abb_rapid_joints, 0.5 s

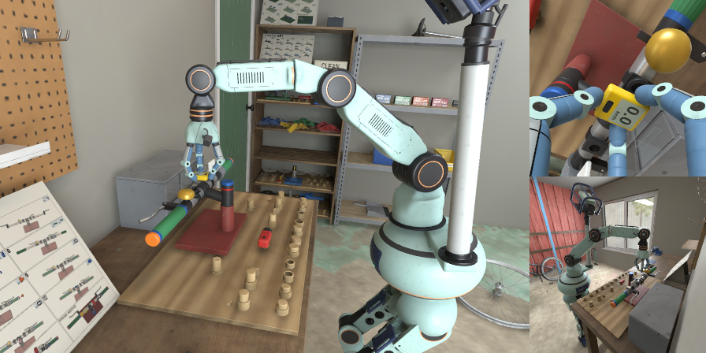R joints -19 39 48 -2 85 20, 587 202 1097, 0 1 -100, 100 -1 0, 34, tips 0 -23 146, 23 13 146, -22 13 146. Torso joints 266. Base. Camera 283 1038 1410, 14 -93 -34, -98 -17 5
MoveAbsJ [-19.2,39.0,47.8,-2.4,85.3,19.9], vmax, fine, tool0;
g_MoveTo 34.3;
Set_thumb [0.0,-23.3,146.4];
Set_index [23.3,13.5,145.9];
Set_middle [-22.0,12.7,146.3];
Set_torso [266.5];
Set_base [0.0,0.0,0.0];

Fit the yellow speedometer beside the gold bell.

MoveAbsJ [-18.4,43.7,39.3,-2.5,88.8,18.9], vmax, fine, tool0;
g_MoveTo 19.9;
Set_thumb [0.0,-16.8,143.9];
Set_index [14.8,9.5,142.9];
Set_middle [-13.5,7.7,143.3];
Set_base [0.0,-0.2,0.0];
